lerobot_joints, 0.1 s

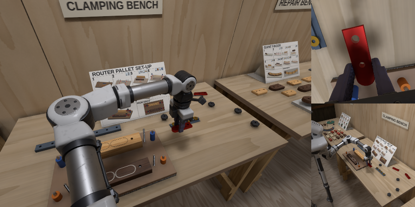R joints -18 103 89 100 77 88 5, 673 -275 114, 1 -1 -100, -100 -6 -1, 30. Torso joints 554. Base. Head -18 36. Camera 253 -28 582, 77 -26 -58, -32 -95 0
{"j1.pos": -18.4, "j2.pos": 103.2, "j3.pos": 88.9, "j4.pos": 99.9, "j5.pos": 77.3, "j6.pos": 88.3, "j7.pos": 4.9, "grip.pos": 27, "t1.pos": 553.8, "forward.pos": 0.0, "left.pos": 0.0, "turn_left.pos": 0.0, "pan.pos": -18.4, "tilt.pos": 35.6}

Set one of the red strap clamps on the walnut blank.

{"j1.pos": -26.8, "j2.pos": 103.8, "j3.pos": 86.7, "j4.pos": 108.8, "j5.pos": 76.2, "j6.pos": 88.1, "j7.pos": 4.6, "grip.pos": 0, "t1.pos": 553.8, "forward.pos": -0.2, "left.pos": 0.1, "turn_left.pos": 0.0, "pan.pos": -18.4, "tilt.pos": 35.6}
